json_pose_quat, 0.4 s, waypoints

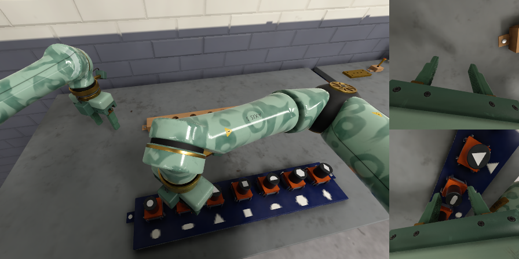R 294 25 63, 1 1 -100, -64 -77 -1, 52. L 541 296 53, 0 -1 -100, -31 -95 1, 60. Base. Head 0 49. Camera 173 0 442, 66 0 -75, 0 -100 0
{"right": {"position": [0.294, 0.025, 0.063], "rotation": [0.005, -0.941, 0.339, -0.002], "gripper": 0.052}, "left": {"position": [0.541, 0.296, 0.053], "rotation": [0.005, 0.987, -0.159, 0.001], "gripper": 0.060}, "base": [0.000, 0.000, 0.000], "head": [0.001, 0.851]}

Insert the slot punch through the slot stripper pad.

{"right": {"position": [0.295, 0.023, 0.083], "rotation": [0.006, -0.941, 0.339, -0.002]}, "head": [0.004, 0.851]}
